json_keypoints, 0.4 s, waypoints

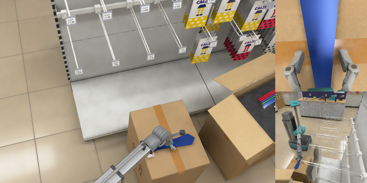R 430 -820 519, 1 -46 -89, -100 0 0, 57. Camera -122 -340 2102, 49 -21 -84, -29 -95 7
{"arm": {"points": [429.7, -764.1, 625.1, 468.7, -819.6, 518.9, 391.9, -819.9, 518.6]}}

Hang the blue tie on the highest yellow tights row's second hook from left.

{"arm": {"points": [430.3, -765.4, 624.8, 449.0, -820.2, 518.1, 412.2, -820.4, 518.1]}}
